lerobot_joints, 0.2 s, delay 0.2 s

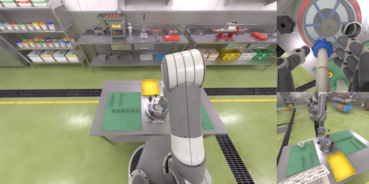R joints -46 34 -29 125 26 33 -7, 463 148 131, 0 0 -100, 98 -19 0, 63, tips 0 -44 176, 30 41 178, 0 42 178, -30 41 178. Torso joints 906. Base. Camera 8 187 911, 55 25 -80, 41 -91 0
{"j1.pos": -45.8, "j2.pos": 34.1, "j3.pos": -28.8, "j4.pos": 125.1, "j5.pos": 25.6, "j6.pos": 32.9, "j7.pos": -6.6, "grip.pos": 41, "thumb_x.pos": 0.0, "thumb_y.pos": -44.1, "thumb_z.pos": 175.7, "index_x.pos": 30.3, "index_y.pos": 41.5, "index_z.pos": 178.2, "middle_x.pos": 0.0, "middle_y.pos": 42.1, "middle_z.pos": 178.0, "ring_x.pos": -30.3, "ring_y.pos": 41.4, "ring_z.pos": 178.4, "t1.pos": 905.9, "forward.pos": 0.0, "left.pos": 0.0, "turn_left.pos": 0.0}

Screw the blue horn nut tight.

{"j1.pos": -34.7, "j2.pos": 31.7, "j3.pos": -16.1, "j4.pos": 124.8, "j5.pos": 11.2, "j6.pos": 30.0, "j7.pos": -40.1, "grip.pos": 41, "thumb_x.pos": 0.0, "thumb_y.pos": -43.7, "thumb_z.pos": 175.6, "index_x.pos": 30.3, "index_y.pos": 41.8, "index_z.pos": 178.4, "middle_x.pos": 0.0, "middle_y.pos": 41.8, "middle_z.pos": 178.0, "ring_x.pos": -30.3, "ring_y.pos": 41.5, "ring_z.pos": 178.4, "t1.pos": 905.9, "forward.pos": 0.0, "left.pos": 0.0, "turn_left.pos": 0.0}
